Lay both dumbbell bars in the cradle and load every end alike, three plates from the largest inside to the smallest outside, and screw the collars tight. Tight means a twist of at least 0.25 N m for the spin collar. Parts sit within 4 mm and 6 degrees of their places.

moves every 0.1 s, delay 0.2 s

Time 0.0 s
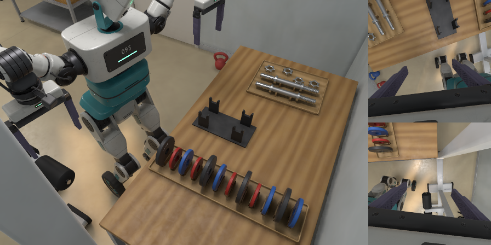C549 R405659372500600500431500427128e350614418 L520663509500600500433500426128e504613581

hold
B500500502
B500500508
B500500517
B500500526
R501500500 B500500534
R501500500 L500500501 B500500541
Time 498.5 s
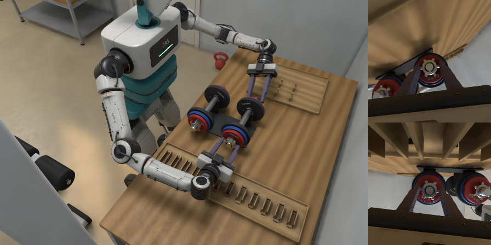C549 R540725418546525585416481551055e444708397 L574725475476547415578458454055e547712589

R500500501508500514500 L502500499492500486500
R500500501508500514500 L502500499492500486500
R500500500507500511500 L501500499493500489500e489510505
R500500500505500508500 L501500499495500492500e491508502
hold
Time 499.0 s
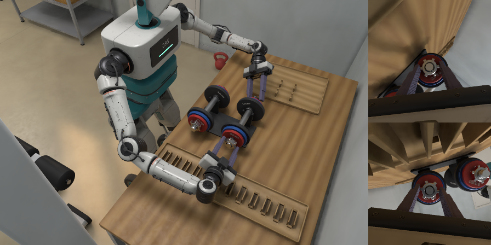C549 R540725418539523589424453546055e450705397 L574725475487539409564433462055e541717594

hold
R500500500
hold
hold
R500501500
hold
hold
R500501500500500500515 L501500499500500500515
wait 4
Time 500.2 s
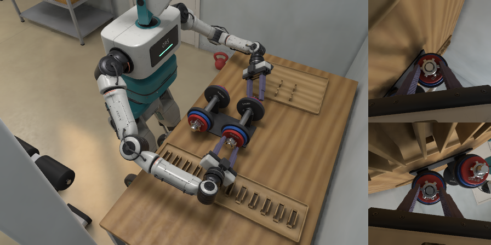C549 R540725418539523589426450545061e451705398 L575725475488537408562430464064e540718595

L500500500
hold
R501499500498500497500 L500500500502500503500
R501499501496500493500 L499500500504500507500
R500500500494500489500 L499501500506500511500
R500500500492500486500 L499501500508500514500
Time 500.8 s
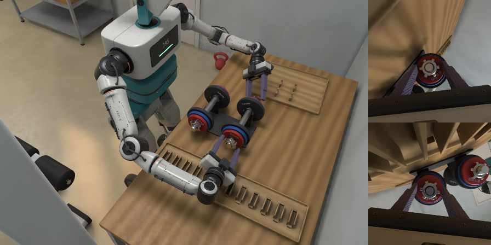C549 R540725418539523589424454546070e450705398 L575725474487539409564433462070e541717594

R500500499491500486500 L499500500509500515500
R500500499491500486500 L500500500509500514500
R500500500492500485500 L500501501509500514500
R501500500492500485500 L499501501509500514500
R501501500492500486500 L499500500508500514500
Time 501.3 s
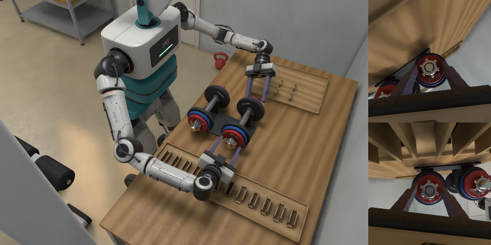C549 R540725418546526585416482551070e443708397 L574725475475548416578459454070e547712587

R500500500492500486500 L499500500508500514500
R500500500492500486500 L499500500509500515500
R500500500492500486500 L500500500509500514500
R500500500491500485500e489504500 L500500499509500514500
R500500499491500485500e490503500 L500500500509500514500
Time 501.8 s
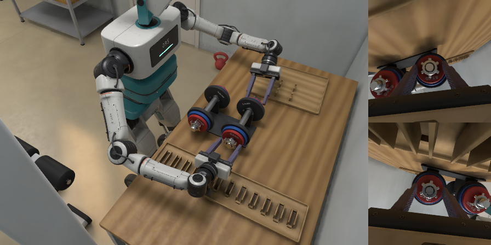C549 R540725418553525581415515551070e437711398 L574725475461552424586490449070e553708579

R500500499492500486500e491505501 L499500500509500514500
R501500500492500487500 L500500500508500513500
R500500501494500489500 L500500500506500511500
R500499500496500492500 L500500500505500508500
hold
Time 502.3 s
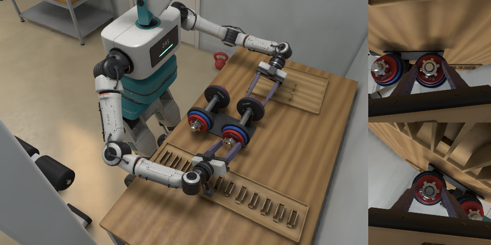C549 R540725418560523577423545546070e432714398 L574725475447552433584521450070e556704570

hold
R500501500500500500460 L499500500500500500460
R500500500500500500460 L500500500500500500460
R500500500500500500460 L500500500500500500460
hold
L500500500500500500460
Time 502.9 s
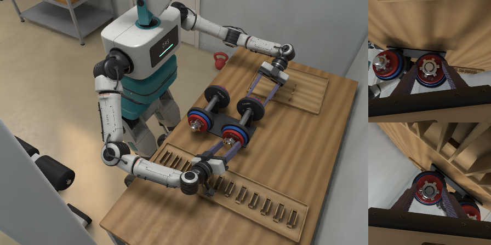C549 R540725418561522576426550545070e432714399 L574725474444551435583527451070e557703568

R500500500500500500460 L500500500500500500490
R500500500500500500490 L500500500500500500490
R500500500501500502490 L500500500499500498490
R500500500503500505490 L500501500497500495500
R500500500505500509500 L501501500494500491500
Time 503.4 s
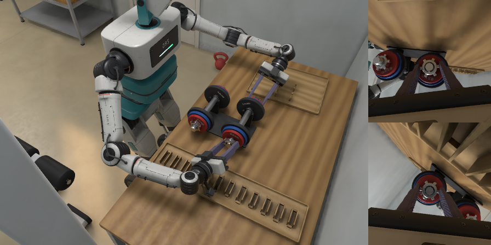C549 R540725418561522576425549545055e432714399 L574725474445551434583526451055e557703568

R500500500507500512500 L501501500492500488500
R500500500508500514500 L501501500492500486500
R499500500509500515500 L501501500492500486500
R499500500509500515500 L501501500491500486500
R499500500509500514500 L501500500491500486500
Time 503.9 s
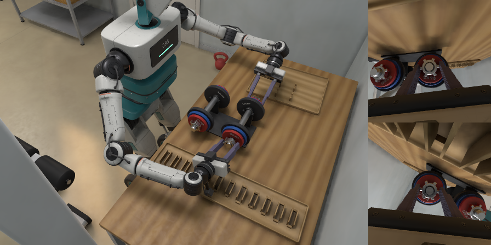C549 R540725418555525580417524550055e436712397 L574725474457553427586499449055e554707577

R500500500509500514500 L501500500492500486500
R500500500509500514500 L501500500492500485500
R500500500508500514500 L501500500491500485500
R499500500508500514500 L501500500491500486500
R499500500509500515500 L501500500492500486500
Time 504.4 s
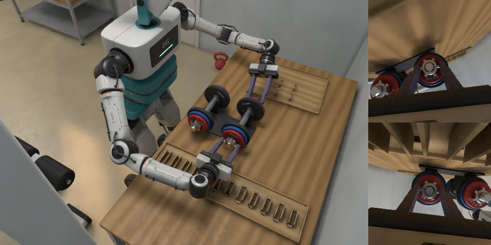C549 R540725418548526584415492551055e442709397 L574725474472550418581467452055e549711586

R499500500509500515500 L501500500491500486500
R499500501508500514500 L501500500491500486500
R500500501508500514500 L501500500492500486500
R500500501508500513500 L501500500493499488500
R500500500506500509500 L501500500494499491500
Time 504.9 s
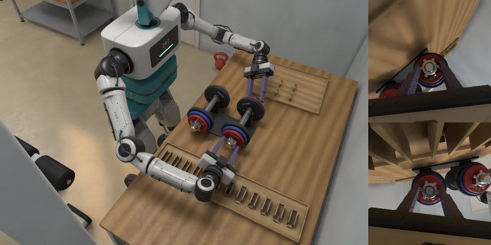C549 R540725418541524588421460547055e448706397 L574725474484541410568438460055e543716593

R500500500503500505500 L501500500497500494500
hold
hold
R500500500500500500515 L501500500500499500515
hold
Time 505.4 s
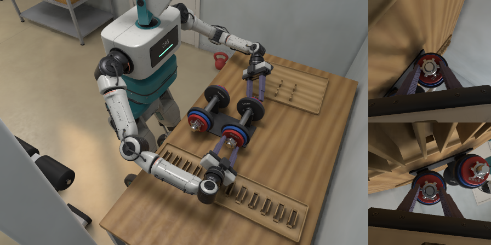C549 R540725418539523589426450545055e451705398 L574725474488537408561430463055e540717595

hold
hold
hold
hold
L499501500500500501500
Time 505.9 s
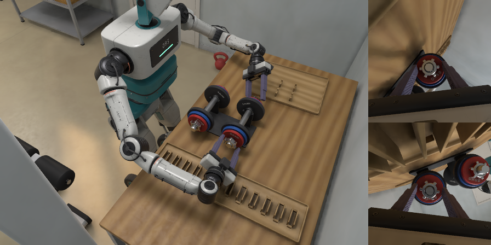C549 R540725418539523589426450545070e451705398 L574725474489537408562430464070e540717595

R500500500498500497500 L499501500502500504500
R500501501496500493500 L500500501504500507500
R500501500494500489500 L500499501506501510500
R501500500492500487500e489501497 L500500500508501513500
R501500499491500486500 L500500500509500515500
R500500499492500485500 L500500500509500515500
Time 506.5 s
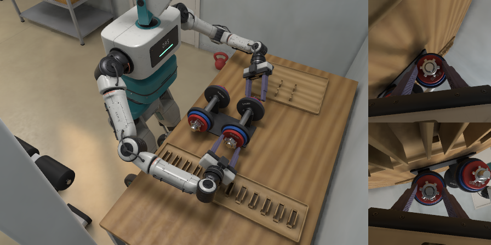C549 R540725419542524588420463548070e447706397 L574725474483542411570441459070e544714592

R500501499492500485500 L499501501509500514500
R500501500491500486500 L499501501509500514500
R500500500492500486500 L500500500509500514500
R501499499492500485500 L500500500508500514500
R501500499492500485500 L500500500508500514500
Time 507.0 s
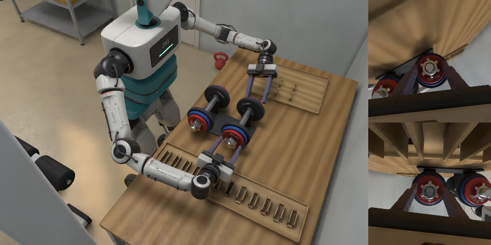C549 R540725419549526583414495552070e441709397 L574725475470550419582471451070e550710584

R500500500492500486500 L499500500509500514500
R500500500491500486500 L500500500509500514500
R500500500491500486500 L499500500509500514500
R500500500492500486500 L499500500509500514500
R500500499492500486500 L500500500508500514500
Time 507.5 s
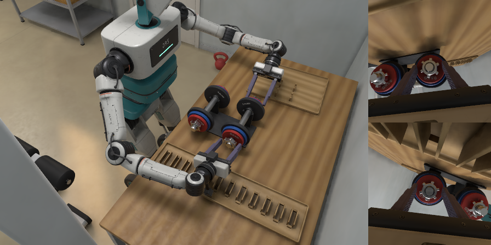C549 R540725418556525579418528549070e435712398 L574725475455553428586503449070e555705575

R500500500494500489500 L500500500506500511500
R500500500496500493500 L500500500505500507500
R500500501498500496500
R500500500 L500500500
L500500500500499500500
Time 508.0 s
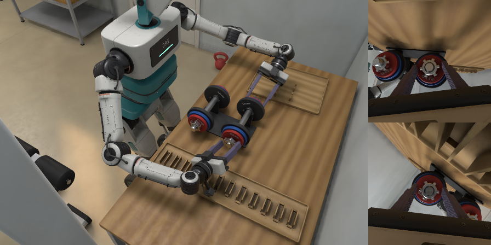C549 R540725418561522576426549545070e432715399 L574725474444551435583527450070e557703568

R500500500500500500460 L500500500500499500460
R500500500500500500460 L500500500500500500460
R500500500500500500460 L500500500500500500460
hold
hold
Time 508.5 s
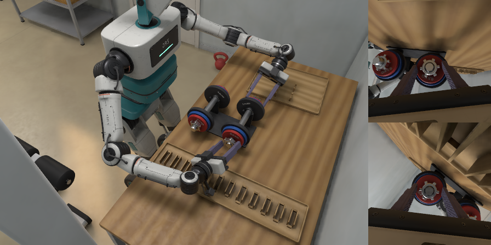C549 R540725418561522576426550545070e432715399 L574725474445551434583527451070e557703569

R500500500500499501460 L500500501500500500460
R500500501500499501490 L500500500500500499490
R500500501502500503490 L500500500498500497490
R500500501504500507490 L501500500496500493490
R500501501506500511500e506492495 L501500500493500489500
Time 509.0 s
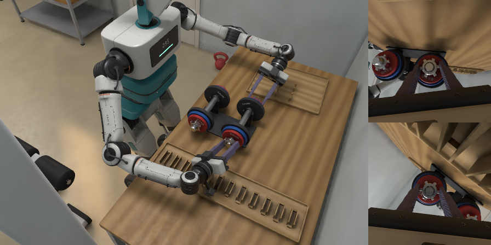C549 R541725418561522576425548545055e433715399 L574725474446552434584525451055e557703570

R500501501508500514500 L501500500492500487500
R500501501509500515500 L501500500491500486500
R500500501508500514500 L501500500491500486500
R500500501508500514500 L501500500491500486500e492510514
R500500501509500515500 L501499500491500486500
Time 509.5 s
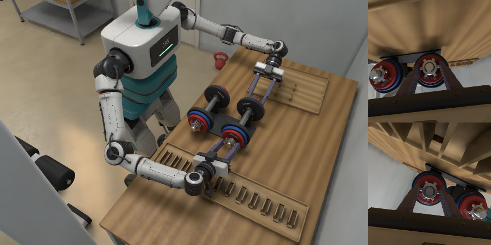C549 R540725418555525580416521551055e437711397 L574725474459553426586496449055e553707579

R500500500509500515500 L501499500491500486500
R500500500508500514500 L501499500491500486500
R500500500508500514500 L501500500491500486500
R500500500509500514500 L501500500491500486500
R500500500509500514500 L501500500492500486500
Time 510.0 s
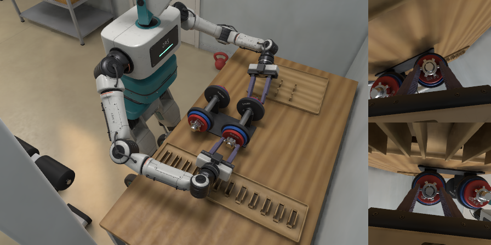C549 R540725419547526584415488551055e443708397 L574725474473549417580464453055e548712587

R500500500509500514500 L501500500492500486500
R500500500508500514500 L501500500491500486500
R500499500508500514500 L501500500492500486500
R500499500507500511500 L501500500494500489500
R500500500504500507500 L501500500496500493500
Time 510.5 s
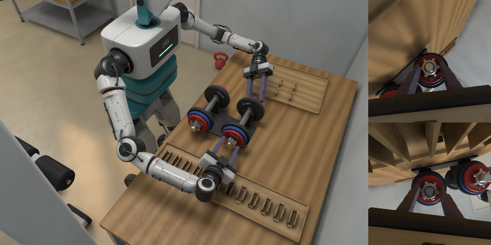C549 R540725419540523588423457547055e449706398 L574725474486540410566436461055e542716594

R500500499502500504500 L501500500498500496500
hold
hold
R500500499500500500515 L501500500500500500515
hold
hold
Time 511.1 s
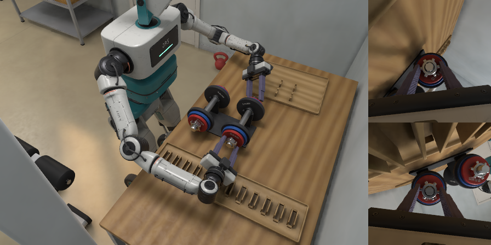C549 R540725419539522589426450545055e451705398 L574725474489537408561430464055e540717595

hold
hold
L499501500
R501500501500500499500 L499501500501500501500
R501500501498500496500 L499501500502500504500
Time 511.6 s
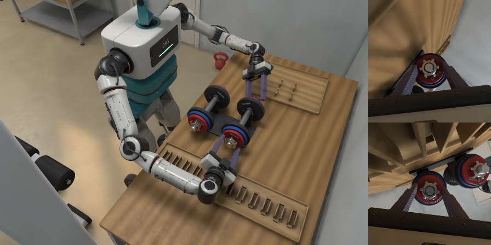C549 R540725418539523589426450545070e451705398 L574725474489537408561430464070e540717595

R500500500496500493500 L500500500504501507500
R499500500494500490500 L500500500506501511500
R500500500492500487500 L500499500508500514500
R500500499491500485500 L499500500509500514500
R501500499491500485500e488502497 L499500500509500514500
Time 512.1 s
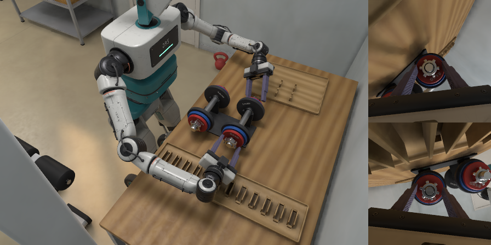C549 R540725419542524587419466549070e447707397 L574725474482543412572444458070e544714592

R501501500492500486500 L500501501509500515500
R500500500492500486500 L500501501509500514500
R500501500491500486500 L499500500509500514500
R500500500491500485500 L499500500508500514500
R500500500492500485500 L500500500508500514500
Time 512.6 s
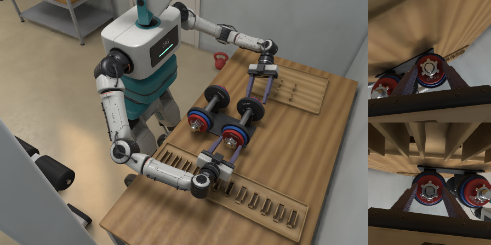C549 R540725419550526583414499552070e440709397 L574725474468551420583474451070e550710584

R500500499492500486500 L500500500509500514500
R500500499492500486500 L500500500509500514500
R501500500492500486500 L499500500509500514500
R501499500492500486500 L499500501509500514500
R500500500492500486500 L500500501508500514500
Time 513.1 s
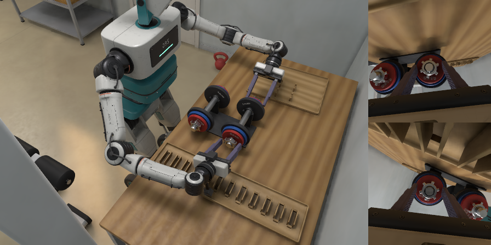C549 R541725419557525579418531549070e435712398 L574725474454553429586506449070e555706575

R500500500493500489500 L500500500506500511500
R500500500496500492500 L500500500505500507500
R500500500498499496500 L500500500
hold
L500500500500499500500
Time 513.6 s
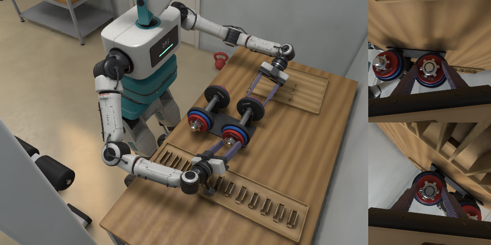C549 R541725418561522576426550545070e432715399 L574725474444551435583527450070e557703568

R499500500500500500460 L500500500500499500460
R499500500500500500460 L500500500500500500460
R500500500500500500460 L500500500500500500460
R500500500500500500460
R500500501500500500490 L500500500500500500460
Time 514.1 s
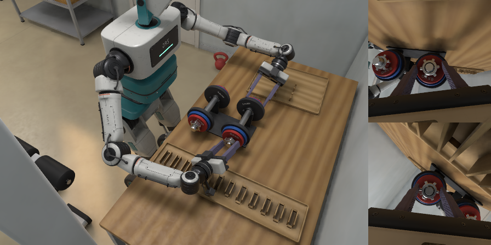C549 R541725418561522576426550544055e432715399 L574725474445551434583527451056e557703569

R500500501500500501490 L500500500500500500490
R500501501501500501490 L500500500499500499490
R500501501502500503500 L500500500498500497490
R500501501504500507500 L500500500496500493500
R500501501506500511500 L500500500494500489500
R500501501508500514500 L500500500492500487500
